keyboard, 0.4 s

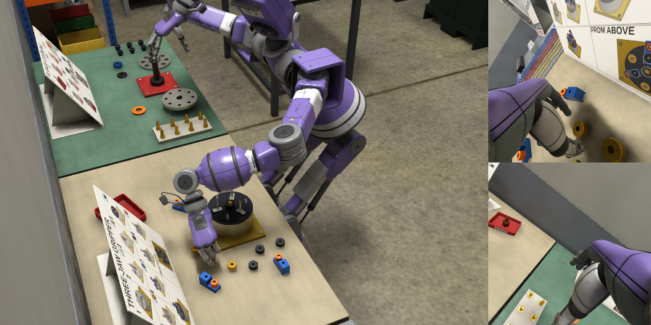R -267 880 1647, 0 100 0, -90 0 -43, 96, tips 15 -12 123, 21 106 124, 4 106 125, -13 107 122. L -123 1173 1018, 24 97 5, -20 0 98, 29, tips 15 -16 125, 15 -77 125, 6 -44 75, -10 -40 66. Base. Camera 1211, -1 64 77, 100 2 0

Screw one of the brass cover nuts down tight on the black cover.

L> d1 f11 x2 thumb 0 -1 0 middle 0 1 0 ring 0 0 1
